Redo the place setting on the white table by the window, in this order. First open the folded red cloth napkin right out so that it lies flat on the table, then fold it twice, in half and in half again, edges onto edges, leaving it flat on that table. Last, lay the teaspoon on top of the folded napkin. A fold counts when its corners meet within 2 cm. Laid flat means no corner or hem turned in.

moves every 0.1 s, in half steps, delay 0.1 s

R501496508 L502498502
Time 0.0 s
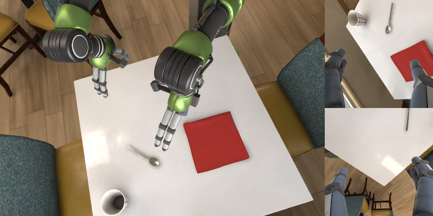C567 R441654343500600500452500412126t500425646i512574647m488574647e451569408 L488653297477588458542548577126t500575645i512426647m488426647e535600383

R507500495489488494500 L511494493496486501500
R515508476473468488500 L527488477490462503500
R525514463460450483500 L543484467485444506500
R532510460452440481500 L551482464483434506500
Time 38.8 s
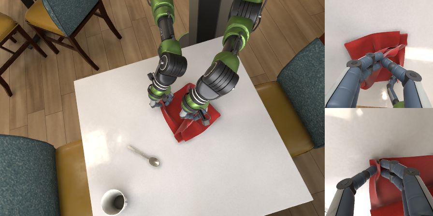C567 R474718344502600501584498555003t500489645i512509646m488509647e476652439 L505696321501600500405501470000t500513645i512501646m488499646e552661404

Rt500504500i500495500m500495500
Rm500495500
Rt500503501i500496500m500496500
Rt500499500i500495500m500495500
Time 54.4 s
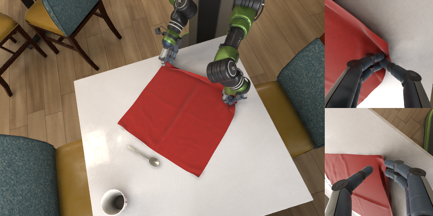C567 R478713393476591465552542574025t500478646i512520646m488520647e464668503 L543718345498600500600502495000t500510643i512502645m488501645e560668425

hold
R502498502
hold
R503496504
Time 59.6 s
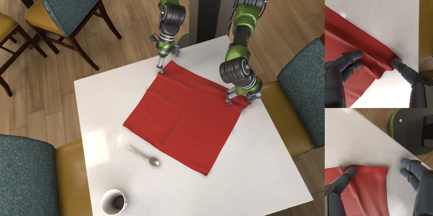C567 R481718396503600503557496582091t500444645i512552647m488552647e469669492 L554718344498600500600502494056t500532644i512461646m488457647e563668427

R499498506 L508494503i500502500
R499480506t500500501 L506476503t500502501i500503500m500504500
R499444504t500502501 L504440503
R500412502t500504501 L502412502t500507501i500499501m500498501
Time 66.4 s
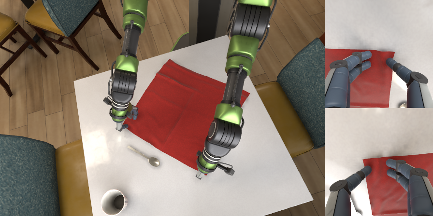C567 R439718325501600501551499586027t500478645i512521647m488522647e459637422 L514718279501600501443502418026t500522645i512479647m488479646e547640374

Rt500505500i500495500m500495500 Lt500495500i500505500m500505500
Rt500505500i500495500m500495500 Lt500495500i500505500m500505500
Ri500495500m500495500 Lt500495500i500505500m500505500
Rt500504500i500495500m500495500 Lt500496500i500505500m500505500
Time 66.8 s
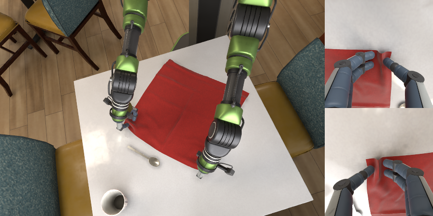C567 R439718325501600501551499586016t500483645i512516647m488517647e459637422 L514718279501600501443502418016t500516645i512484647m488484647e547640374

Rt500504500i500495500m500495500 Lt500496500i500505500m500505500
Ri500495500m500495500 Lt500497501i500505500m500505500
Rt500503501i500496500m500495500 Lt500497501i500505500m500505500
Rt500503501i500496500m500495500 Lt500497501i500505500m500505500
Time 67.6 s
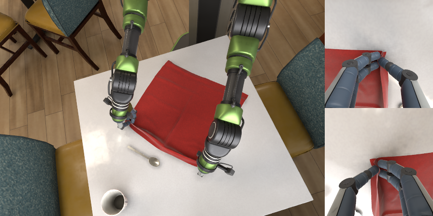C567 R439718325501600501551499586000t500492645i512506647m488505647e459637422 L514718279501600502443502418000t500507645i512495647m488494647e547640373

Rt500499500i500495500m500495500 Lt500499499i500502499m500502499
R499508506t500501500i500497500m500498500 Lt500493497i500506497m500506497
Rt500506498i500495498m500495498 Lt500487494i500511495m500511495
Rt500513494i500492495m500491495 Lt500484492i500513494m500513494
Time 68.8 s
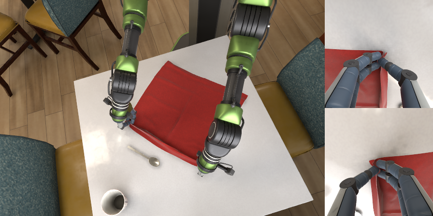C567 R439718325501600501551498586000t500492645i512504646m488503647e459636422 L514718280502600502443502418000t500506645i512496647m488496647e547640373

hold
hold
hold
R499506506
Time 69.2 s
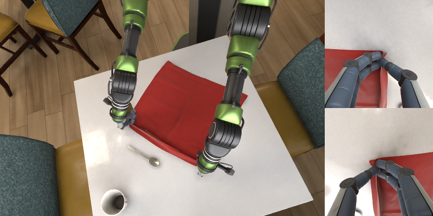C567 R439718325501600501551498586000t500492645i512504646m488503646e459637422 L514718280502600502443502418000t500506645i512496647m488496647e547640373

R499498506 L501498504
R499490506 L501490504
R499476506 L499476504
R499464504 L499462504
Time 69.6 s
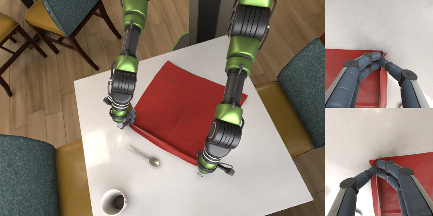C567 R439717325501600502551498586000t500492645i512504646m488503646e459638423 L514717279502600502442503418000t500506645i512496647m488496647e547641374

R501468506 L499466506
R501482506
hold
L500498502
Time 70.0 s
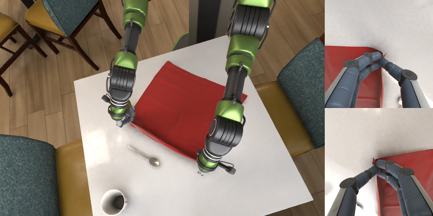C567 R439713326501600502551498586000t500492645i512504646m488503646e460639424 L514713280502600502443503418000t500506645i512496647m488496647e548642375

hold
hold
hold
hold
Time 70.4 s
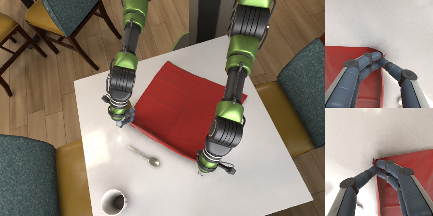C567 R439713326501600502551498586000t500492645i512504646m488503646e460639424 L514713280502600502442503418000t500506645i512496647m488496647e548642375

hold
hold
hold
hold
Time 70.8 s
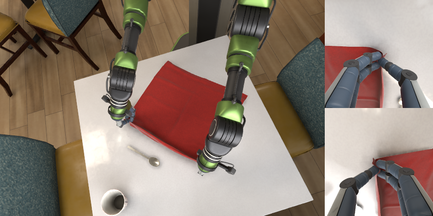C567 R439713326501600502551498586000t500492645i512504646m488503646e460639424 L514713280502600502443503418000t500506645i512496647m488496647e548642375

hold
hold
hold
R508466517494500503500t500518491i500486493m500486493 L510466517494498503500t500482491i500515493m500515493
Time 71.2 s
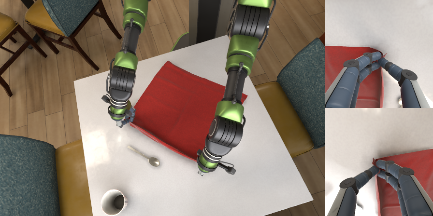C567 R439713326501600502551498586000t500492645i512504646m488503646e460639424 L514713280502600502443503418000t500506645i512496647m488496647e548642375

R518434531489500507500t500527483i500479488m500478487 L520434533489498507500t500473483i500522487m500522487
R532412551485500510500t500530480i500477486m500476485 L532414551485498510500t500470480i500525485m500525485
R538410562482500512500i500477486 L538410562482498512500
R545418573480500511500t500529481m500476486 L545416573480496511500
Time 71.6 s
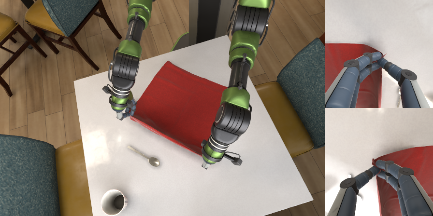C567 R443700332496600493551508586000t500493644i512503646m488502646e464651437 L518701286497600494444493418000t500505644i512496646m488497646e553653388

R550426577480500511500 L550424579480494511500m500524486
R557434588480500513500 L559432589480494513500
R564438597478500513500 L563440599480492515500
R565454602480500513500 L567454604480494515500
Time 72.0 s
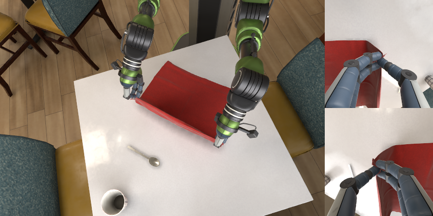C567 R452688346489597480550523584000t500493644i512503646m488502646e469661455 L528688301489597480448478418000t500505644i512496646m488497646e560663407

R565470600480500511500 L565470602482494514500
R560496595484500512500 L562494595485496510500
R555518586487500510500 L557518586487498508500
R550544579489500509500 L552544582489500507500
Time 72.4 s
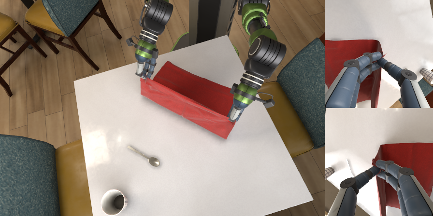C567 R463686363482594470548535580000t500494644i512503646m488502646e472667475 L538686317483594470452465419000t500505644i512496646m488497646e565668429

R548564575489500507500 L548564577489500507500
R545586571491500505500 L545584571491500507500
R542598564494498503500 L542598564493498505500
R528580544496498501500 L530580546
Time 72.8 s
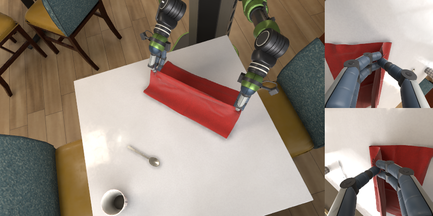C567 R470697374479591465547541578000t500494644i512503646m488502646e470669488 L545697328479591465453459421000t500505644i512496646m488497646e566669445

R515546524 L515546524
L505514507498500500500
R500502502500500500500
hold
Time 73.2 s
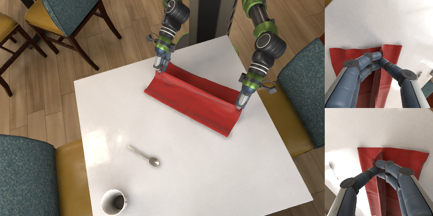C567 R472705378479591463546542578000t500494644i512503646m488502646e469669495 L548705333479591464454458422000t500505644i512496646m488497646e566668453

R500498502
hold
L499498504
R505508511 L504508513
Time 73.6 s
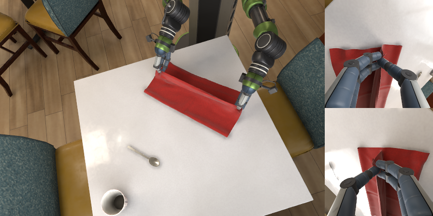C567 R472705378478591463546542578000t500494644i512503646m488502646e469669495 L548705333479591464454458422000t500505644i512496646m488497646e566668453

R509518521 L511518526
R512526530500502500500 L517526537500502500500
R514526532 L519526541
R514528532 L519528541
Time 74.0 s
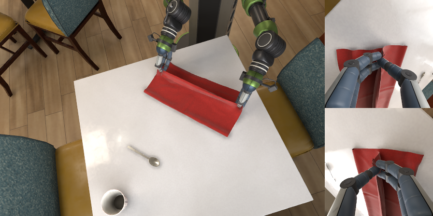C567 R474709382478591464547542578000t500494644i512503646m488502646e468669498 L551709338479591464454458422000t500505644i512496646m488497646e565667458

R514530532 L517528539500502500500
R509522523 L514522530
hold
R501502506
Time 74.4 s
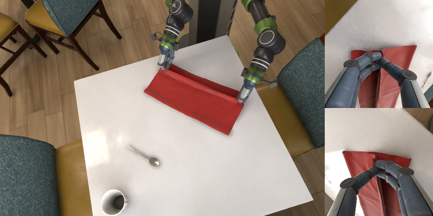C567 R476713386478591464547542578000t500494644i512503646m488502646e466668501 L553713343478591464453458422000t500505644i512497646m488497646e563666462

hold
hold
hold
hold
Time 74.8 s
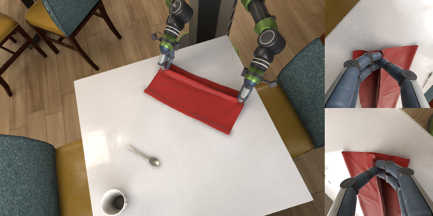C567 R476713386478591464547542578000t500494644i512503646m488502646e466668501 L553713343478591464453458422000t500505644i512497646m488497646e563666462

Rt500527483i500479488m500478487 Lt500474483i500523487m500522487
Rt500514491i500491494m500491493 Lt500487491i500510493m500510493
Rt500495499i500508499m500508499 Lt500506499i500493499m500492499
Rt500486502i500517501m500517501 Lt500516501i500484500m500484500
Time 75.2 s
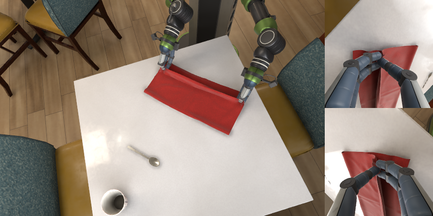C567 R476713386478591464547542578000t500494643i512504645m488504645e466668501 L553713343478591464453458422000t500506643i512495645m488495645e563666462

Rt500483503i500518502m500518502 Lt500518503i500483501m500483501
Rt500488502i500512501 Lt500512502
Rt500496500i500504500m500504500 Lt500504501i500495501m500496501
Li500499500
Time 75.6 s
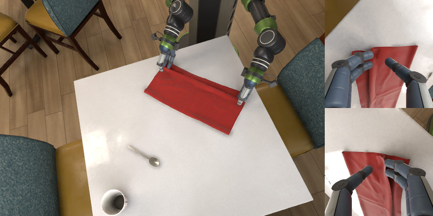C567 R476713386478591464547542578025t500478646i512520646m488521647e466668501 L553713343478591464453458422025t500522645i512480646m488480646e563666462

hold
R502498502 L501498504i500501500
R501498504
R503496506 L503496506
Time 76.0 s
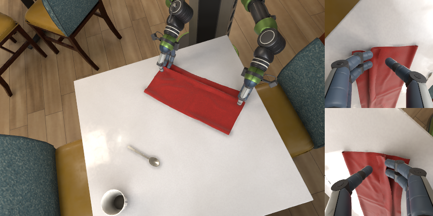C567 R476713386478591464547542578025t500479645i512520646m488520647e466668501 L553713343478591464453458422025t500522646i512480646m488480647e563666463

R505494509502502500500 L505494509502500498500
R510490515506502497500 L510490515507500495500
R513484520513500490500 L511484522513500492500
R515478524524500485500 L513478524522500485500
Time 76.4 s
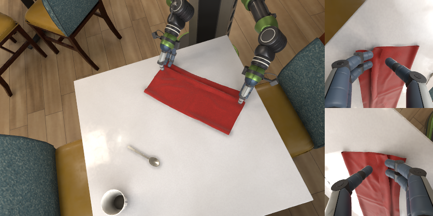C567 R477712388479592466548540578025t500479645i512520646m488520647e466668501 L554712345480592466452461421025t500522646i512480646m488480647e563665463

R510476517531500480500 L509476519531500482500
R502476502533500480500 L502476502533500478500
R488480482533500478500 L490480483535500478500
R477482463535500478500 L477482461535500478500
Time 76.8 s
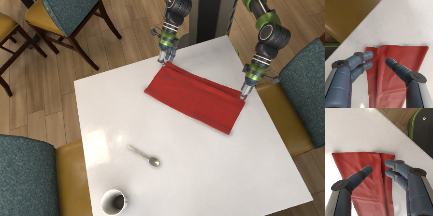C567 R479708390489598483551520583025t500479645i512520646m488520647e468669498 L556708348490598483449480416025t500522646i512480646m488480647e565667459

R472484456531500480500 L472484454531500482500
R478488467 L478488467520500489500
R490494487509500495500
L498496502502500498500
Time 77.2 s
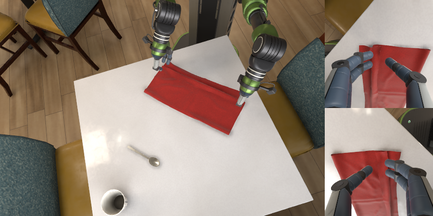C567 R475706384500600500552501585025t500479645i512520646m488520647e471668483 L552706341500600500448500415025t500522646i512480646m488480647e566669441

hold
hold
R489520488504500497500 L491518489504500497500
R481538475509498493500 L485536476509500495500
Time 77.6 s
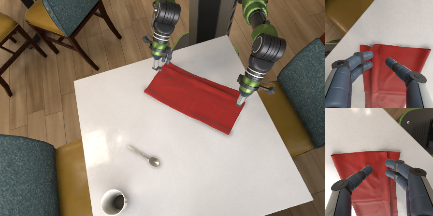C567 R475707384500600500552500585025t500479645i512520646m488520647e471668482 L552707341500600500448501415025t500522646i512480646m488480647e566669440

R481548473509498493500 L485546476509500493500
R486544482 L490542483507500495500
R495536495502500498500 L495534493
R498528502 L498528502
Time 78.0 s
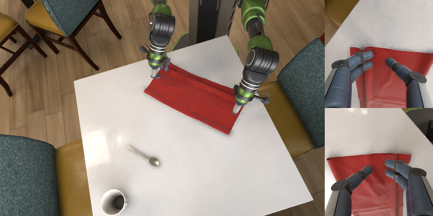C567 R472714380503600505551494586025t500479645i512520646m488520647e471668478 L550714337504600505448506415025t500522646i512480646m488480647e566669435

R500524502 L499524504
R500520502 L500520502
hold
hold
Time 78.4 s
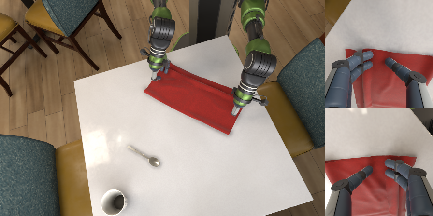C567 R472718380503600505552495586024t500480645i512520646m488520647e471668478 L549718337503600505448506415023t500520645i512480646m488480647e566669435

Rt500499501
hold
Rt500498501
Rt500492501i500505500m500505500 L503506504t500507501i500496500m500496500
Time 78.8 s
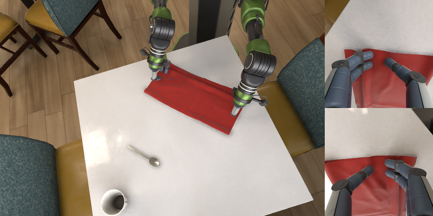C567 R472718380503600504552495586023t500480645i512520646m488520647e471668478 L549718337503600504448506415023t500520645i512480646m488480647e566669435

R505508511t500482501i500514500m500513500 L507506511t500517501i500487500m500487500
R510508517t500470501i500525500m500521500 L510506517t500529500i500479500m500479500
R511508520t500459499i500533499m500525500 L511506520t500540498i500475500m500475500
R509508519t500455495i500526499m500525500 L510508517t500544495i500474500m500474500
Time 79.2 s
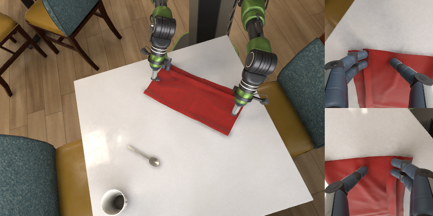C567 R473717381503600504551495586056t500463645i512538647m488536647e471668479 L550717339503600504448505415055t500537645i512465647m488465647e566669436

R508510517t500463493i500514500 L508508515t500536494
R506508515502500498500t500478494i500504500 L506506513t500522494
R508502515t500491497 L508502515t500509498m500497499
R508500515t500501501 L508500515t500499501
